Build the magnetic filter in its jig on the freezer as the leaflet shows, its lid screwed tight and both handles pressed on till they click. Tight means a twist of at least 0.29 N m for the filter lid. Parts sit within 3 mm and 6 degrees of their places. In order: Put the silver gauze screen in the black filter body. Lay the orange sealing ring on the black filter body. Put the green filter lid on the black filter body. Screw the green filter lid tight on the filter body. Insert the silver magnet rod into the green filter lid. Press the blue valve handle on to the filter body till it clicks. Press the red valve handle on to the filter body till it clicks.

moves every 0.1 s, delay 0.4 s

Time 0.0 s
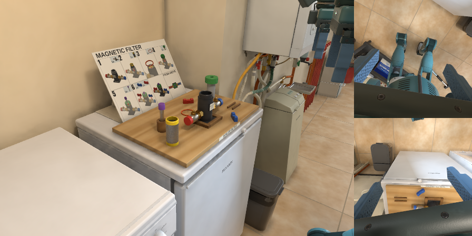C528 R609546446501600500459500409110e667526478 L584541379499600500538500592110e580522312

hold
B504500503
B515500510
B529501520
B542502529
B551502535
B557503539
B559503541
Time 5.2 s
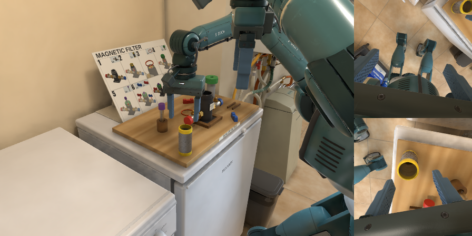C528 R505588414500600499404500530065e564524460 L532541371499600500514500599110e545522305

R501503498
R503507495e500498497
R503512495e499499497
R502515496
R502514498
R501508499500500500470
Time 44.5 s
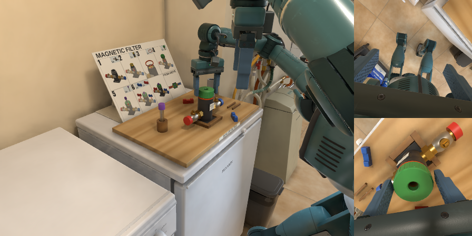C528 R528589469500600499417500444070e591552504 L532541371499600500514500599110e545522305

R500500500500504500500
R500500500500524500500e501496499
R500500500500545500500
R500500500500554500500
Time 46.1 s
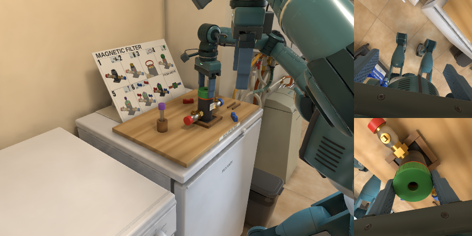C528 R527589469499600500481500598059e593548503 L532542371499600500514500599110e545522305

R501500500500556500500
R500500500500555500500e502493498
R500500500500552500500
R500500500500532500500
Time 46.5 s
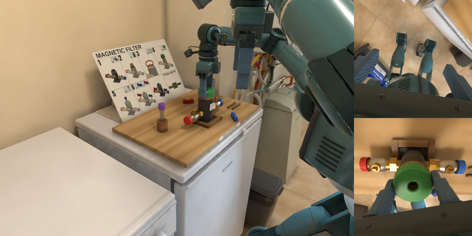C528 R526589469499600500562500579059e594546502 L532541371499600500514500599110e545522305

R500499500500511500500
hold
hold
hold
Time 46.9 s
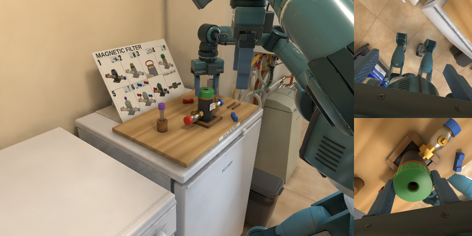C528 R526589470500600501598500521059e594544502 L532541371499600500514500599110e545522305

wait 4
R500499500500504500500
R500499500500508500500
R500499500500509500500
R500499500500509500500
R500499500500509500500
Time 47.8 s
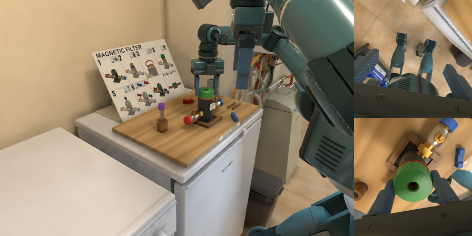C528 R526589470500600501599500517059e594544502 L532541371499600500514500599110e545522305

R500499500500510500500
R500499500500510500500
R500499500500509500500
R500499500500509500500
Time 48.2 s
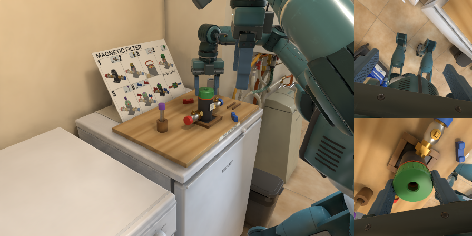C528 R526589470500600501600500503059e594544501 L532541371499600500514500599110e545522305

R500499500500509500500
R500499500500509500500
R500498500500510500500
R500499500500510500500e501496498
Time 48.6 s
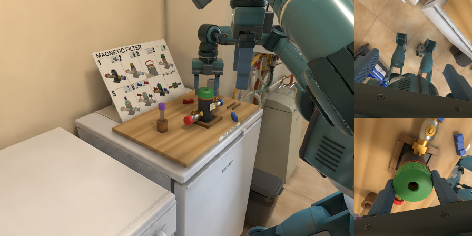C528 R526589470500600501599500489059e594543501 L532541371499600500514500599110e545522305

R500499500500510500500
R500500500500500500500
hold
hold
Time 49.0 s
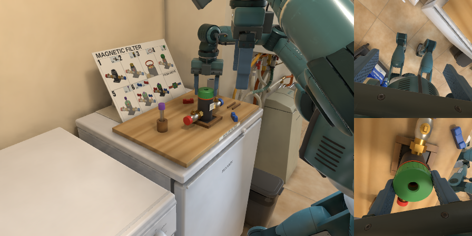C528 R526589470500600501597500476059e595543501 L532542371499600500514500599110e545522305

hold
hold
R500500500500499500514
R500500500500499500511
